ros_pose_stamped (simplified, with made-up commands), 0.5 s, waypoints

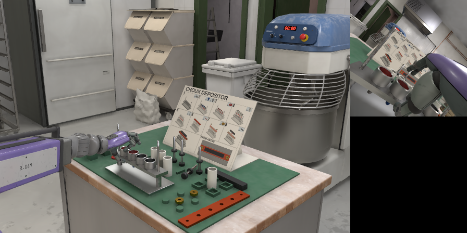R 701 270 1018, 63 -1 -77, 77 -1 63, 75, tips 15 3 122, 24 93 122, 7 93 123, -8 31 78, -18 32 70. Base. Camera -36 -784 1550, 65 70 -30, 74 -68 0
pose: {position: {x: 0.7014, y: 0.2696, z: 1.0177}, orientation: {x: 0.670, y: 0.661, z: 0.236, w: 0.241}}
gripper: {position: 0.0752}
thumb: {thumb_x: 0.0148, thumb_y: 0.0025, thumb_z: 0.1223}
index: {index_x: 0.0236, index_y: 0.0929, index_z: 0.1221}
middle: {middle_x: 0.0065, middle_y: 0.0925, middle_z: 0.1232}
ring: {ring_x: -0.0084, ring_y: 0.0310, ring_z: 0.0780}
little: {little_x: -0.0185, little_y: 0.0324, little_z: 0.0701}
base: {forward: 0.0000, left: 0.0000, turn_left: 0.000}

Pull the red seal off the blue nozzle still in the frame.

pose: {position: {x: 0.7019, y: 0.2708, z: 1.0145}, orientation: {x: 0.662, y: 0.655, z: 0.255, w: 0.259}}
thumb: {thumb_x: 0.0148, thumb_y: 0.0032, thumb_z: 0.1222}
index: {index_x: 0.0236, index_y: 0.0930, index_z: 0.1221}
middle: {middle_x: 0.0065, middle_y: 0.0919, middle_z: 0.1233}
ring: {ring_x: -0.0083, ring_y: 0.0309, ring_z: 0.0782}
little: {little_x: -0.0181, little_y: 0.0320, little_z: 0.0702}
base: {forward: -0.0001, left: 0.0001, turn_left: 0.001}
